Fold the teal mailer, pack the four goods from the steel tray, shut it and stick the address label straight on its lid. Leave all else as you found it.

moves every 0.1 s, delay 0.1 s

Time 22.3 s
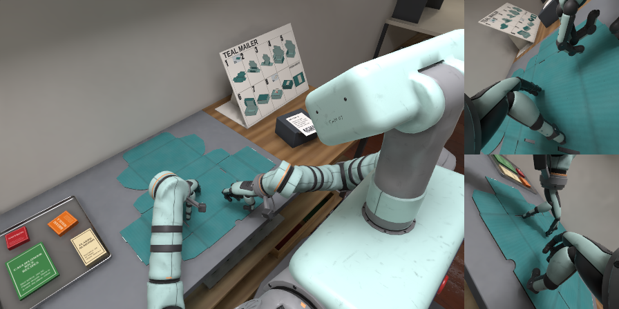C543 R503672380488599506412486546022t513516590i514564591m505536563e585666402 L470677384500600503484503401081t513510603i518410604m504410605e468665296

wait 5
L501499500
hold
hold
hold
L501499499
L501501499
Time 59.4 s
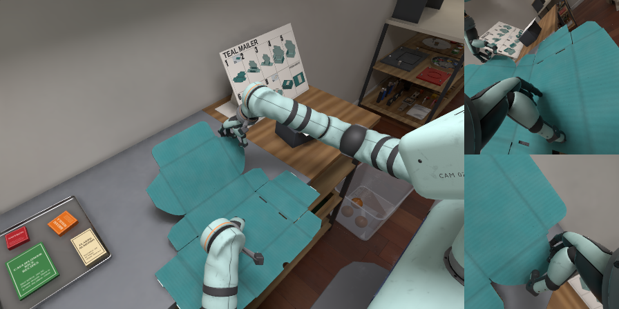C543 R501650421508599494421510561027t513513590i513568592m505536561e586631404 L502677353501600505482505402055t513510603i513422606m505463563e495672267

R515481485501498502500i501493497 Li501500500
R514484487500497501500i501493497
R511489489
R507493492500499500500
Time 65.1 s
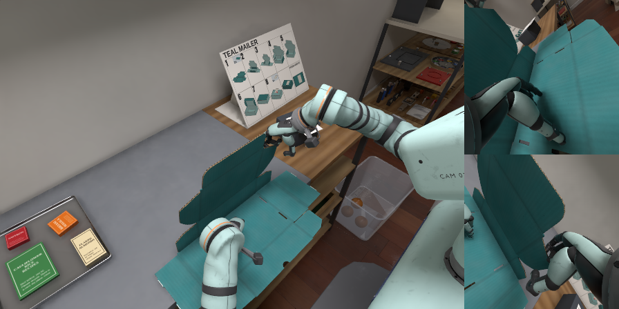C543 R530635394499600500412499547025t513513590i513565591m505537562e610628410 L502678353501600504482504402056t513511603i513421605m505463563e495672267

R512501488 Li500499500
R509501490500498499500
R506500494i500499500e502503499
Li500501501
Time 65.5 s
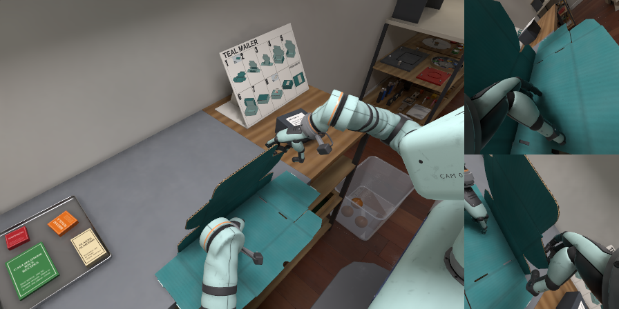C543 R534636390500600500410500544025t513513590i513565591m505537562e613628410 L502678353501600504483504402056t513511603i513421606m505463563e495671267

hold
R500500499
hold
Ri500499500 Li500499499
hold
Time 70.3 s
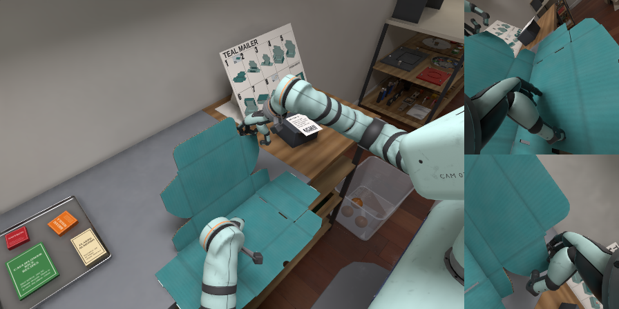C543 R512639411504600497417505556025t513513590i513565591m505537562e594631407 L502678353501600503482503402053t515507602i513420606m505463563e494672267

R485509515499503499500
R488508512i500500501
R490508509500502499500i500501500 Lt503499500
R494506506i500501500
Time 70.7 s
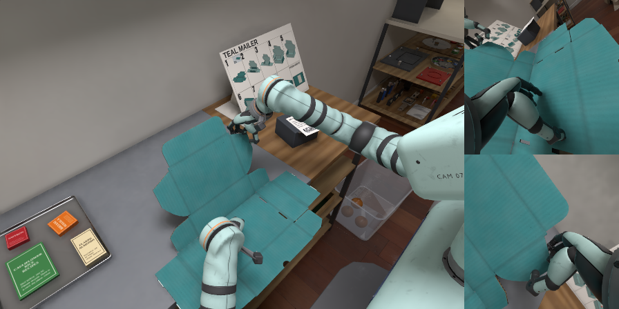C543 R506644417506600495419508558025t513513590i513565591m505537562e588631405 L502678353501600503482503402053t515507602i513420605m505463563e494672267

Li499499500
Li499500500
hold
hold
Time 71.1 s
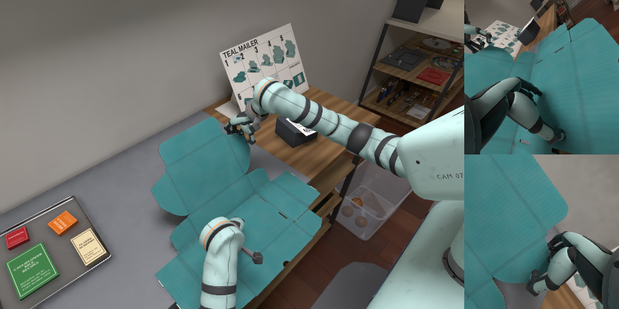C543 R505645418507600495420508559026t513513590i513566591m505537562e588631405 L502678353501600503482503402053t515507602i513420606m505463563e494672267

Li500501500
hold
hold
Li500502501
Li500503501
hold
hold
hold
hold
hold
Li499502500
hold
Ri500499500
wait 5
Li500503501
hold
hold
Lt501499500
Ri500500501 Lt502499500i500502500
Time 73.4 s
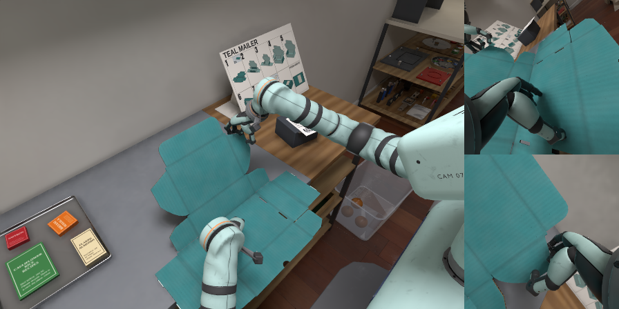C543 R505645419507600495420508559026t513513590i513566591m505537562e588631405 L502678353501600503482503402053t516508602i513420606m505463563e495672267

hold
Li500501500
Ri500500499 Lt501499500
Ri500500499 Lt502499500
Lt501499500
Lt502499500i500501500
Lt501499500
Lt502499501
Lt501499500
Lt502499500
Lt502499500
Lt501499501
Lt502499501
hold
Lt501499500i500502501
Lt502499500
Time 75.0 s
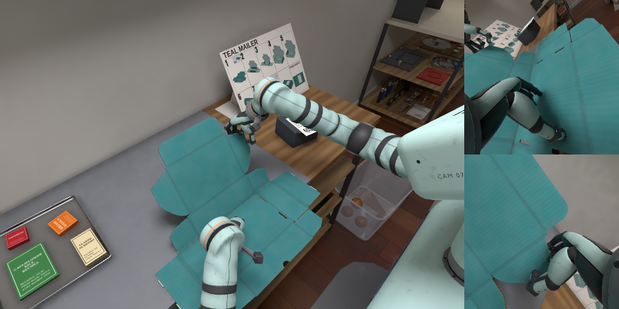C543 R505645419507600495420508559026t513513590i513566591m505537562e588631405 L502678353501600503482503402053t516507603i513421606m505463563e494672268

hold
Lt501499500
Lt502499500i500501500
Lt501499500i501500500
Lt502499500i500499499
Lt501499500
Lt502499500i500499499
Lt501499500i500499500
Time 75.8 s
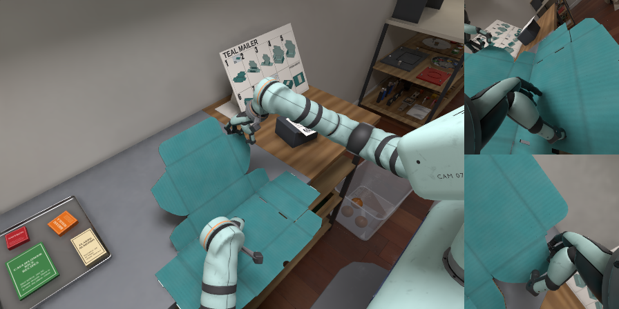C543 R505645419507600495420508559026t513513590i513566591m505537562e588631405 L502678353501600503482503402053t516507602i513420605m505463563e494672268

Lt502499500i500500501
Lt501499500i500501501
Lt502499500
Lt501499500i500500499
Lt502499500i500499499
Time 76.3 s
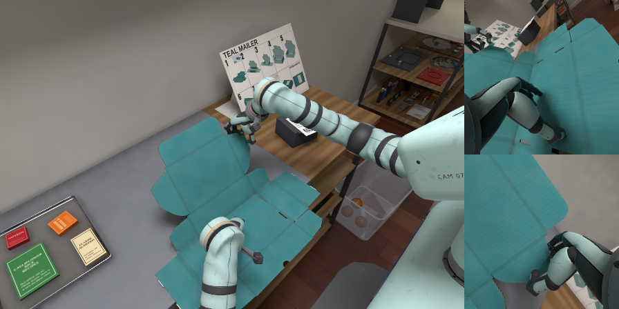C543 R505645419507600495420508559026t513513590i513566591m505537562e588631405 L502678353501600503482503402053t517507602i513420606m505463563e494672267

hold
Lt501499500
Lt502499501i500500501
Li500501501
hold
Lt501499500
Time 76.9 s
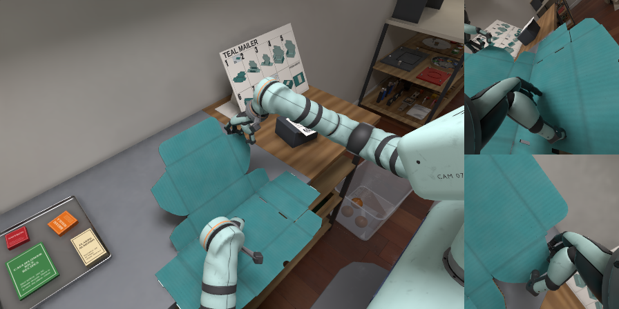C543 R505645419507600495420508559026t513513590i513566591m505537562e588631405 L502678353501600503482503402052t517507603i513421606m505463563e494672268

hold
Lt502500500i500499500
Lt501499500i500499499
Lt502499500i500498499
Lt501499500
Lt502499501
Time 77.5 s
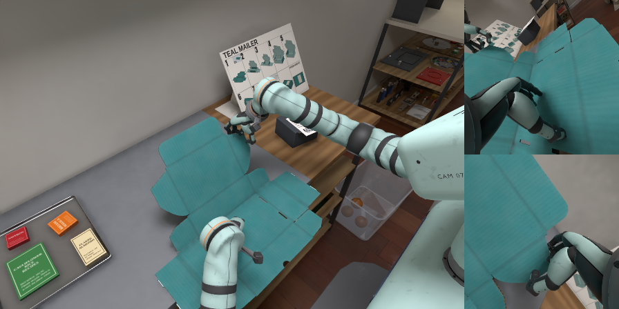C543 R505645419507600495420508559026t513513590i513566591m505537562e588631405 L502678353501600503482503402053t516507603i513420605m505463563e494671268

hold
Li500499500
Lt501499500
hold
Li500499500
Li500500501
Lt501500499i500501500
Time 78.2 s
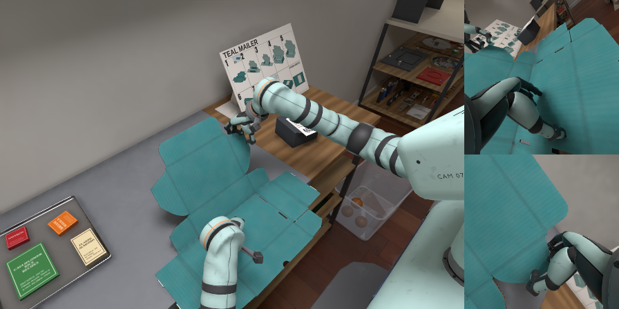C543 R505645418507600495420508559026t513513590i513566591m505537562e588631405 L502678353501600503482503402052t517506603i513420606m505463563e494671268

hold
Li500499499
hold
Lt500499500
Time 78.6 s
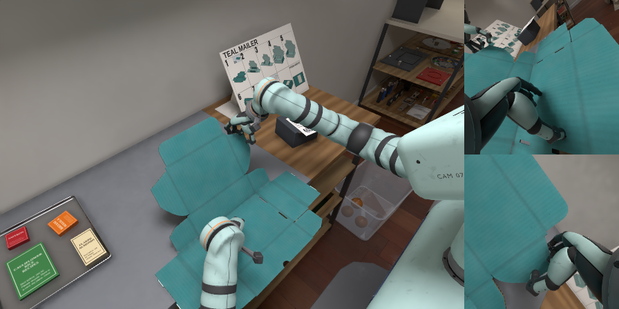C543 R505645419507600495420508559026t513513590i513566591m505537562e588631405 L502678353501600503482503402053t516507602i513420605m505463563e494672268

Lt503499501
Lt501499500i500501500
Lt502498501
hold
Li500502501
Li500503501
Lt501499500
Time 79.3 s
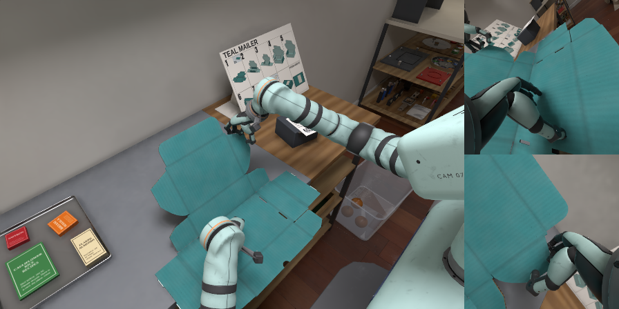C543 R505645419507600495420508559026t513513590i513566591m505537562e588631405 L502678353501600503482503402053t517507603i513420606m505463563e494671268

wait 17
Ri500499500
hold
hold
hold
hold
hold
hold
Ri500500501
hold
hold
Ri500500499
Ri500500499
hold
hold
hold
hold
hold
Li501503500
Le496498497
Le479489493
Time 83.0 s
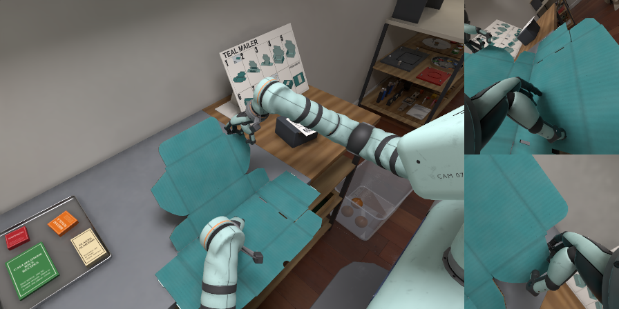C543 R505645419507600495420508559026t513513590i513566591m505537562e588631405 L502678353501600503483503402053t516507603i513420606m505463563e493671267

Li501503501e466480491
Li501504501e463475492
Le465473494
Le476480496
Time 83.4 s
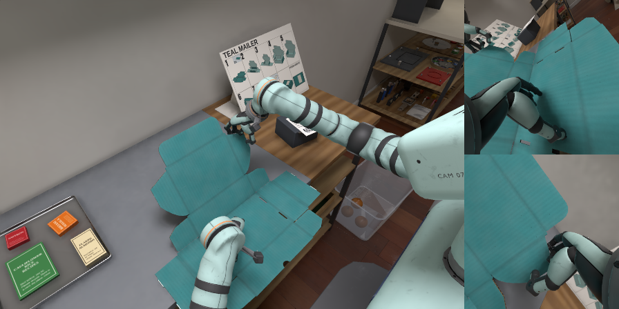C543 R505645419507600495420508559026t513513590i513566591m505537562e588631405 L502678353500600503483503402053t517507603i514420606m505463563e478661264

hold
Li500505501
hold
hold
hold
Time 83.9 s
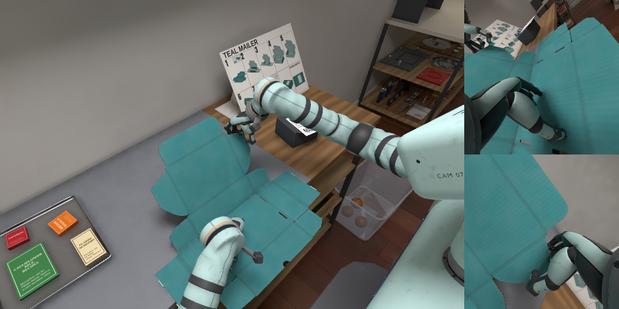C543 R505645419507600495420508559026t513513590i513566591m505537562e588631405 L502678353501600503483503402053t517507603i513421606m505463563e476658264

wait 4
Li499505501
hold
hold
hold
Li500504500
Li500503500
L500502499t501494502i500508501
L501493499t501496501i500506501
L501483499
L498483498500497500500t497501501i500495500
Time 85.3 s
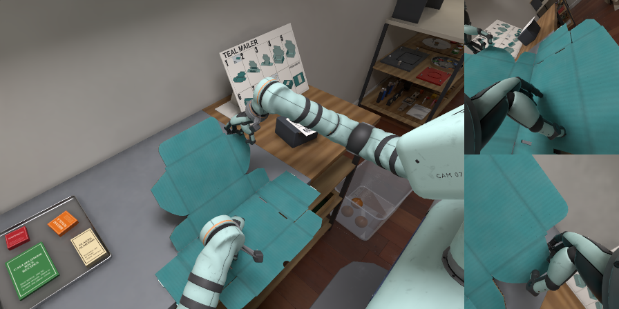C543 R505645419507600495420508559026t513513590i513566591m505537562e588631405 L502675353501600503483503402046t518503604i513426607m505463563e474657265

R501498499 L495490496500495500500t496504500i500489498
L487495491499493500500t496504500i500490498
L478497485499492500500i500494498
L471498480499492500500
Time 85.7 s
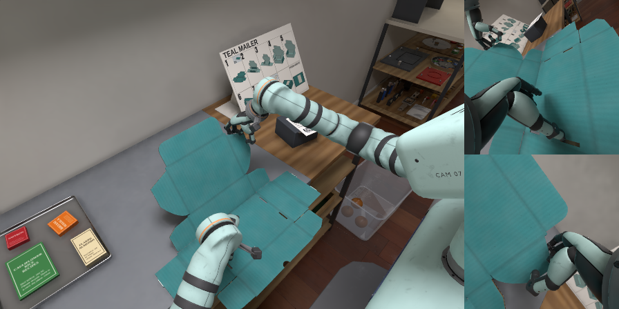C543 R505645419506600495420508559026t513513590i513566591m505537562e588631405 L496672349500600502492502400055t513508604i513417606m505463563e472654261

L466497477499491500500
L465498475499491500500
L465498476499491501500e496494471
L468499478499491501500
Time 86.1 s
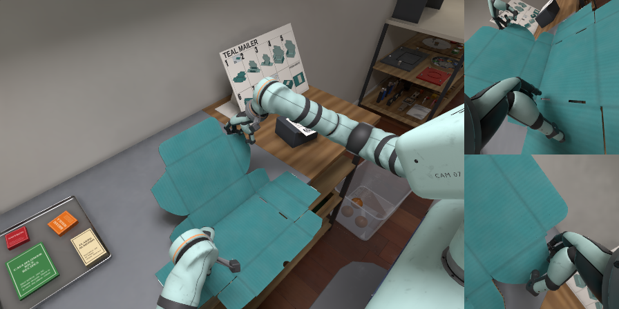C543 R505645419507600495420508559026t513513590i513566591m505537562e588631405 L481671339500600501506501400055t513508604i513417606m505463563e469651248

L471500479500490500500
L474502481500489500500
L478504482499490501500
L485508486499492501500
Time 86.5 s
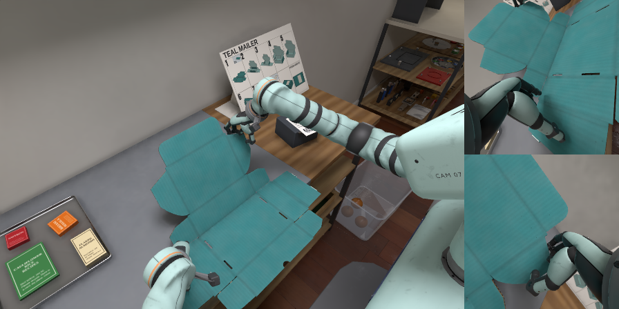C543 R505645419507600495420508559026t513513590i513566591m505537562e588631405 L469673330500600500521500402055t513508604i513417606m505463563e469649237

L491511491500494500500
L496508496500497500500
hold
hold
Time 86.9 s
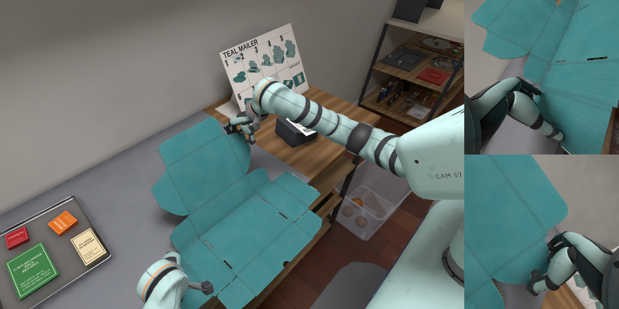C543 R505645419507600495420508559026t513513590i513566591m505537562e588631405 L467677328500600500526500404055t513508604i513417606m505463563e471650234

hold
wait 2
L501500499
L501502499
L501503500
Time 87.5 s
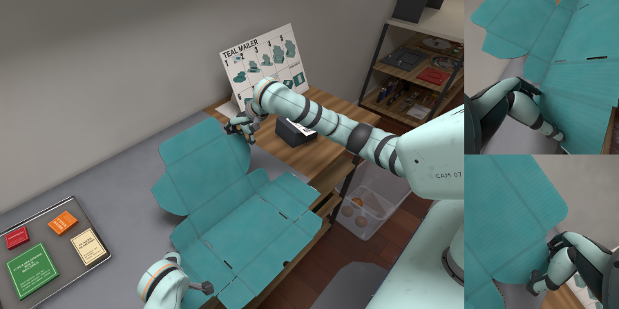C543 R505645419507600495420508559026t513513590i513566591m505537562e588631405 L467677328500600500526500404055t513508604i513417606m505463563e471650234

L501503500
L501503499
L501503499i500496499
L501503499i500495499
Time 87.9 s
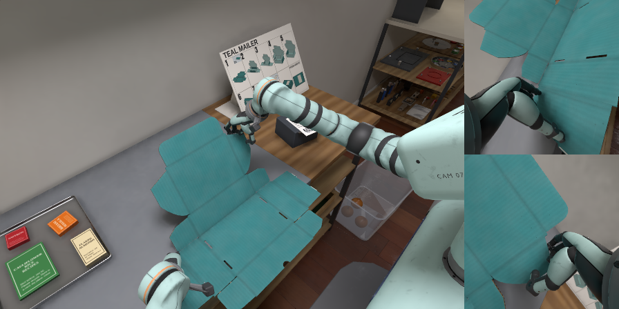C543 R505645419507600495420508559026t513513590i513566591m505537562e588631405 L467678328500600501526501404056t513508604i513416605m505463563e471651234

hold
Li500496499
hold
Li501496498
hold
R501498499 Li501496499
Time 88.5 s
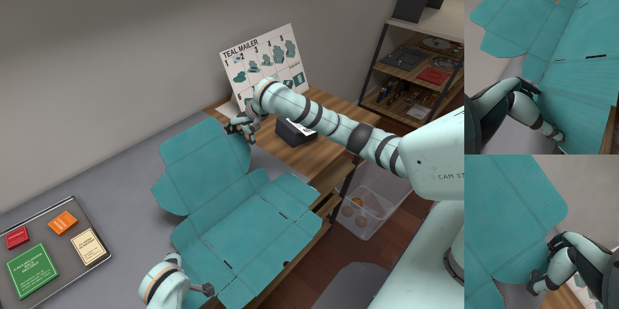C543 R505645419507600495420508559026t513513590i513566591m505537562e588631405 L467678328500600501526501404057t513508604i513414604m505463563e471651234

R504495497 L501503500
R507491493500499500500
R511488488500497500500 L501503499t500499500i500499500
R515486485500496501500
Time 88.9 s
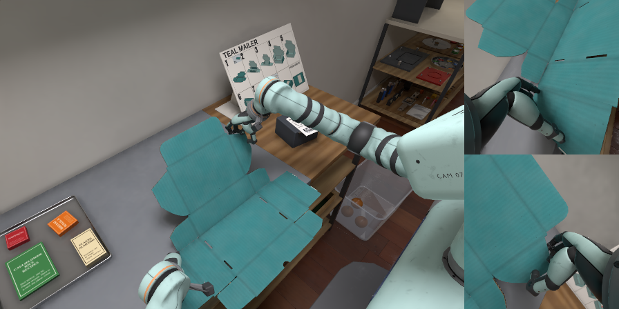C543 R507643416506600495419508558026t513513590i513566591m505537562e590630406 L467678328500600500526500404059t513509604i513412604m505463563e471651234

R519485483500496501500 Li501500500
R522486480500495500500e515498505 Li500501500
R523488478500494500500 Lt500498500
R523489478500494501500 Lt501498501
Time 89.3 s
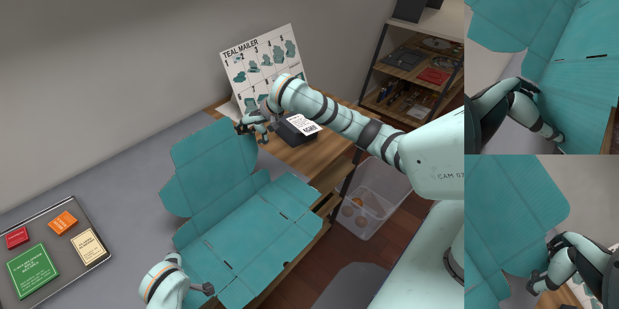C543 R515637409505600497415506552026t513513590i513566591m505537562e597629408 L467678328500600500526500404059t512509603i513411604m505463563e471651234

R523492478500494500500 Lt501497501i500502501
R524496477500494499500i500499500
R523498477499492499500e517501501 Li500503501
R522499479498489498500 Li500503501
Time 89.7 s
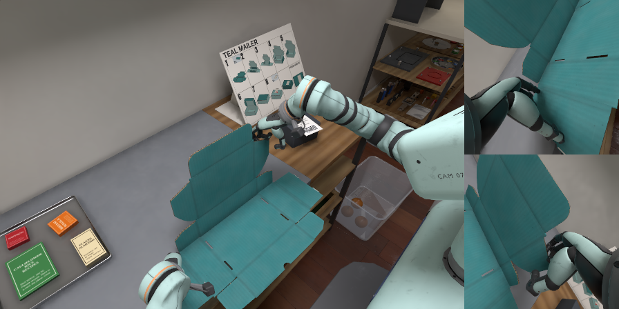C543 R526635399505600498411505544026t513513590i513566591m505537562e606628410 L467678328500600500526500403059t512509604i513412604m505463563e471651234

R521501481499486498500 Lt502497500
R520504483499486498500 Li500504501
R519506485499486498500 Lt503496501
R518506486499486498500e513512496 Lt503495501
